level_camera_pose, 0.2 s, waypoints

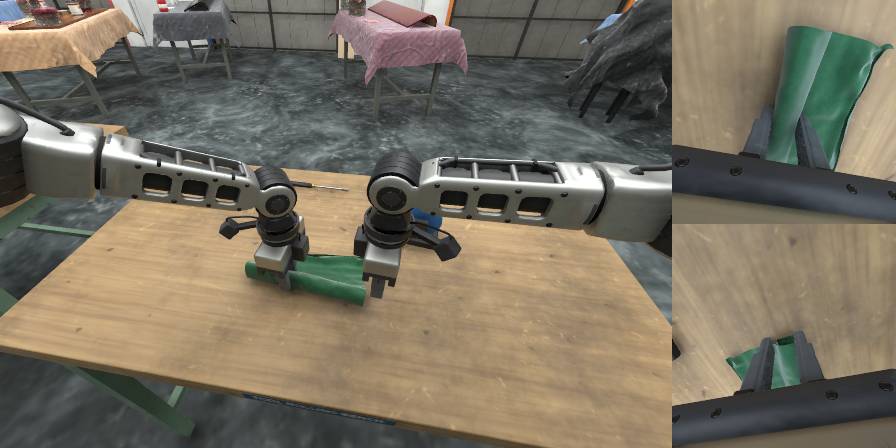R 73 409 292, 0 100 0, -25 0 -97, 24. L -94 458 341, 0 100 0, 25 0 97, 26. Base. Camera 1327, 0 68 73, 100 0 0
R518602323500600500475500403024 L476614335500600500525500597026 B500500500

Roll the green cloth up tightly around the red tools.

L476614335500600500525500597022
